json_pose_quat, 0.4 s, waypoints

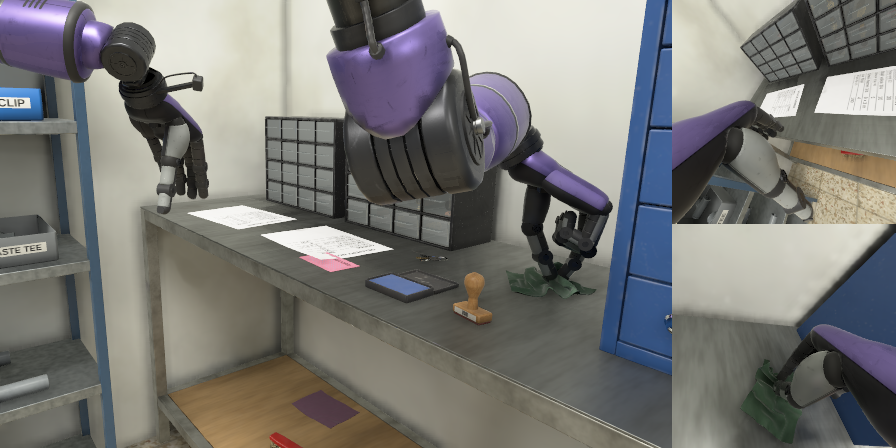R 639 -821 910, 0 0 -100, 0 -100 0, 0, tips 27 71 215, 29 95 217, 12 79 110, -18 75 98, -39 73 89. L 764 -25 1008, 0 0 -100, -100 0 0, 168, tips 26 19 216, 37 -182 218, 7 -183 219, -22 -184 213, -49 -181 180. Camera -349 -502 1207, 97 11 -22, 11 -99 1
{"right": {"position": [0.639, -0.821, 0.910], "rotation": [0.000, -1.000, -0.002, -0.001], "gripper": 0.000, "thumb": [0.027, 0.071, 0.215], "index": [0.029, 0.095, 0.217], "middle": [0.012, 0.079, 0.110], "ring": [-0.018, 0.075, 0.098], "little": [-0.039, 0.073, 0.089]}, "left": {"position": [0.764, -0.025, 1.008], "rotation": [0.001, 0.707, -0.707, 0.001], "gripper": 0.168, "thumb": [0.026, 0.019, 0.216], "index": [0.037, -0.182, 0.218], "middle": [0.007, -0.183, 0.219], "ring": [-0.022, -0.184, 0.213], "little": [-0.049, -0.181, 0.180]}}

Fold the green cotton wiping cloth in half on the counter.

{"right": {"position": [0.638, -0.820, 0.910], "rotation": [0.002, -1.000, -0.002, 0.000], "thumb": [0.028, 0.085, 0.210], "index": [0.031, 0.082, 0.212], "middle": [0.011, 0.079, 0.110], "little": [-0.038, 0.073, 0.089]}, "left": {"rotation": [0.000, 0.707, -0.707, 0.000]}}
